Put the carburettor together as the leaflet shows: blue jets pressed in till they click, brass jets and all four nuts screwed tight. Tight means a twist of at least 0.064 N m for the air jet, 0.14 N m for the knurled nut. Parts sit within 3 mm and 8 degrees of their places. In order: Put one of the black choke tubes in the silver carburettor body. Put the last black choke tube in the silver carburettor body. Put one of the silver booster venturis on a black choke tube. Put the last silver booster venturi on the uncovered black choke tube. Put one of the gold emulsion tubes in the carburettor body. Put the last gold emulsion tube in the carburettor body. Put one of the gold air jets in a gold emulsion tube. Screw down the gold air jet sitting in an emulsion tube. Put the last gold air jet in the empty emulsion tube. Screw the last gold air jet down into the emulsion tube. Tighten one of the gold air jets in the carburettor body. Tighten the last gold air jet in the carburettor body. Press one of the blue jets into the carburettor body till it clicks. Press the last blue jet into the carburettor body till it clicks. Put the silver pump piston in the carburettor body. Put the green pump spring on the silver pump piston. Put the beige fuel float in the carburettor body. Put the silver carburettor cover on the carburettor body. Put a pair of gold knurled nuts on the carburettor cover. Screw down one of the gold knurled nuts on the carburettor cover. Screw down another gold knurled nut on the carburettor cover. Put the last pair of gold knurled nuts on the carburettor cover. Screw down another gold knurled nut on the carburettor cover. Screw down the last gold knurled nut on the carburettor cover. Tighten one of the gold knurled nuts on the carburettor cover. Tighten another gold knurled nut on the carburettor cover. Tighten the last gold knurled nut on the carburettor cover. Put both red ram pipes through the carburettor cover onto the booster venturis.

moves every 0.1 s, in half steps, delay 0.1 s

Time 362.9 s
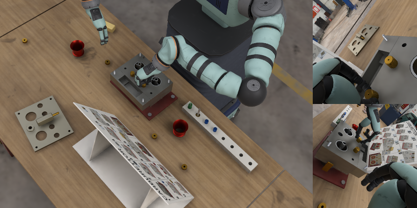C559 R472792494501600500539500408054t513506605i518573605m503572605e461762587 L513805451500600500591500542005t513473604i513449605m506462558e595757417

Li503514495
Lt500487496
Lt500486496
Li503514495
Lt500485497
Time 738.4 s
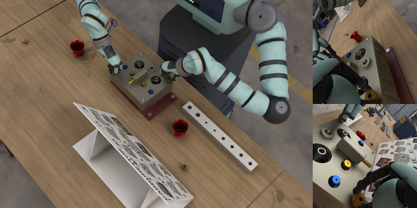C559 R486803463500600500558500419001t503529604i522547605m505538558e458787546 L535802456500600500592500461008t513477605i513450605m505462552e618773411

Rt510507498i496493497
Ri495493496
Rt511508497i495492496
Ri495492497
Rt510511497
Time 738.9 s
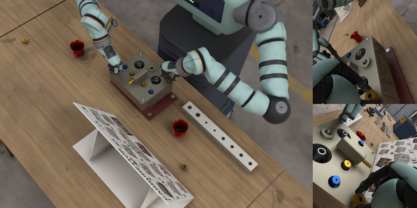C559 R486803463500600500558500419006t507526604i517550605m505538558e458787546 L535802456500600500592500461008t513477605i513450605m505462552e618773411

hold
Rt504500500i498501500
Rt503497500i499504500
Rt502496499i499505499
R500498502t498497499i502503499
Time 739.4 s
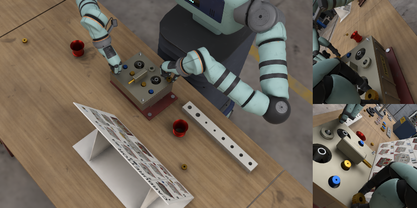C559 R486803463500600500558500419010t513523605i513554606m505538558e458787546 L535802456500600500592500461008t513477605i513450605m505462552e618773411

Rt492500500i507500500
Rt487503500i511496500
Rt488506500i511494500
Rt495507500i506493500
Rt502510500i499491499
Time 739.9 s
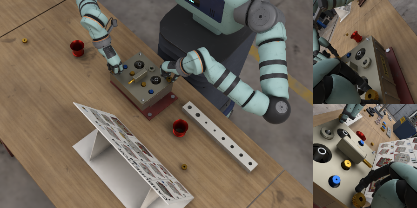C559 R486803463500600500558500419008t500524604i525551605m505538558e458787546 L535802456500600500592500461008t513477605i513450605m505462552e618773411

Rt508511499i494489497
Rt510508499
hold
Ri496493497
Rt509507498i496493497
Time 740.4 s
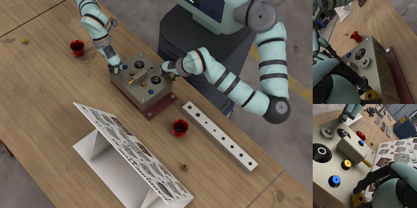C559 R486803463500600500558500419001t503529604i522547605m505538558e458787546 L535802456500600500592500461008t513477605i513450605m505462552e618773411

Rt510507498i495493497
Rt510508497i495492496
Rt510509497i495492496
Rt510510496i496491496
hold
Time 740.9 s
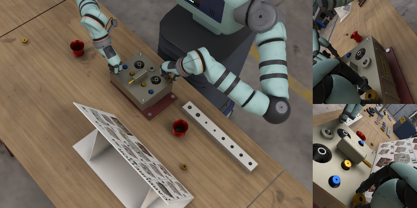C559 R486803463500600500558500419006t508525604i516551605m505538558e458787546 L535802456500600500592500461008t513477605i513450605m505462552e618773411

Rt505500500i498500500
Rt503498500i499502500
Rt502496500i499505500
Rt499497500i500503500
Rt494498500i505502500
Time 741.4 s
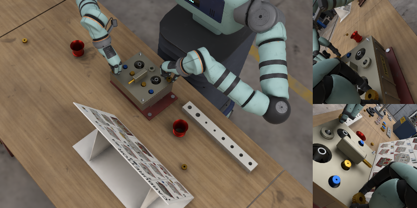C559 R486803463500600500558500419011t514522604i513554605m505538558e458787546 L535802456500600500592500461008t513477605i513450605m505462552e618773411

Rt488502500i510498500
Rt487505500i512495500
Rt491507500i508493500
Rt499509499i502492499
Rt506511499i496489498
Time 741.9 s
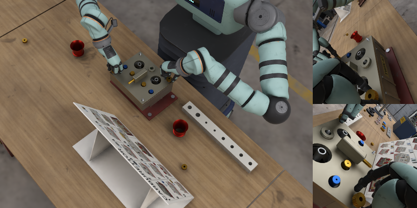C559 R486803463500600500558500419006t500526605i525550606m505538558e458787546 L535802456500600500592500461008t513477605i513450605m505462552e618773411

Rt509511498i494489496
Rt510507499i495492497
hold
Ri495493497
Rt510507498
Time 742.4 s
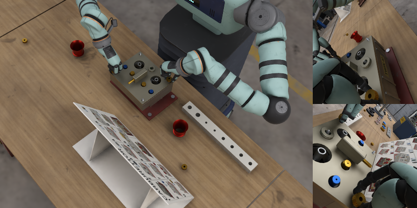C559 R486803463500600500558500419001t503529604i522547605m505538558e458787546 L535802456500600500592500461008t513477605i513450605m505462552e618773411

Ri495493496
Rt511508497i496492496
Ri496491496
Rt510510497
hold
